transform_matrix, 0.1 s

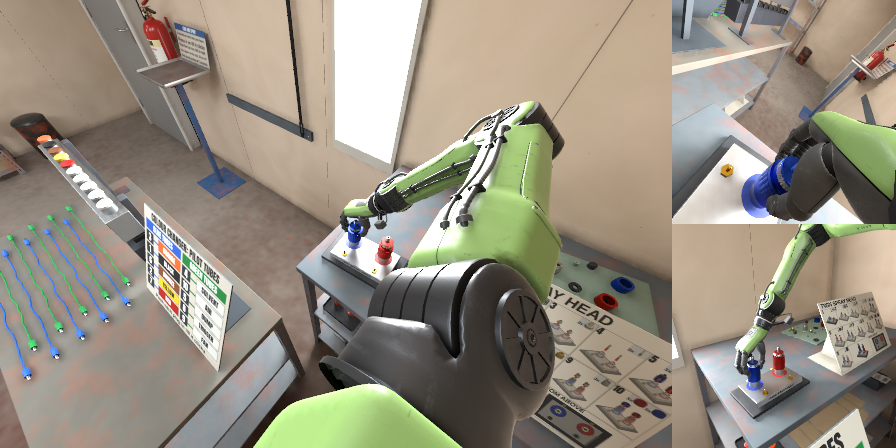R 368 -505 939, 0 0 -100, 100 9 0, 36, tips 14 19 124, 24 70 125, 6 72 125, -10 40 60. Base. Head -52 50. Camera 96 -60 1587, 40 -51 -77, -79 -61 0
matrix: -0.086 0.996 -0.003 0.368 0.996 0.086 -0.001 -0.505 0.000 -0.003 -1.000 0.939; gripper: 0.036; thumb: 0.014 0.019 0.124; index: 0.024 0.070 0.125; middle: 0.006 0.072 0.125; ring: -0.010 0.040 0.060
base: 0.000 0.000 0.000
head: -0.909 0.873

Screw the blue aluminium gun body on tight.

matrix: 0.036 0.999 -0.009 0.368 0.999 -0.036 0.016 -0.505 0.015 -0.009 -1.000 0.937; gripper: 0.022; thumb: 0.017 0.037 0.121; index: 0.023 0.062 0.124; middle: 0.006 0.063 0.123; ring: -0.010 0.041 0.059
